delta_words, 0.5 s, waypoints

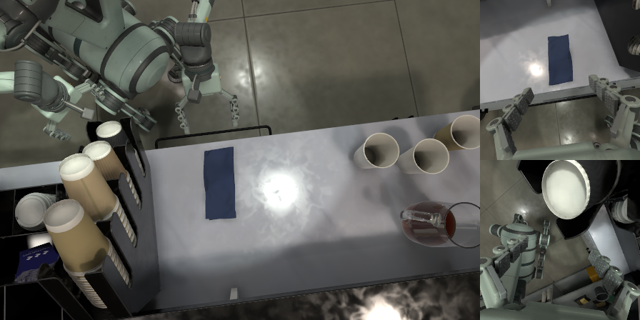R -392 894 246, 0 100 0, -61 0 -79, 116. L -74 905 221, 10 78 -62, -99 1 -15, 108. Camera 1786, 0 99 15, 100 0 0

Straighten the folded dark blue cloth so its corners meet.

R right 0 tipaway 0 L left 7 up 4 away 30 tipaway 3 cw 2 tipleft 1 open 7
